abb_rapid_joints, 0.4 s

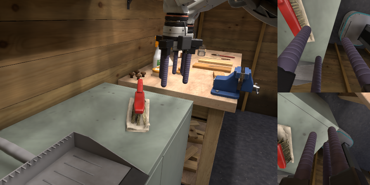R joints 152 10 -14 89 17 -73 12, 619 -415 117, 0 0 -100, -13 -99 0, 30. L joints 123 -9 70 61 -17 -104 30, 589 -182 152, 0 0 -100, -91 -42 0, 76. Torso joints 655. Camera 420 409 340, 39 -85 -36, -90 -44 5
T_ROB_R: MoveAbsJ [152.1,10.0,-13.8,88.6,17.5,-72.6,11.8], vmax, fine, tool0;
T_ROB_R: g_MoveTo 30.1;
T_ROB_L: MoveAbsJ [122.8,-8.7,69.8,60.6,-16.8,-104.4,29.6], vmax, fine, tool0;
T_ROB_L: g_MoveTo 75.5;
Set_torso [654.9];

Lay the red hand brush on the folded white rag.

Stop;
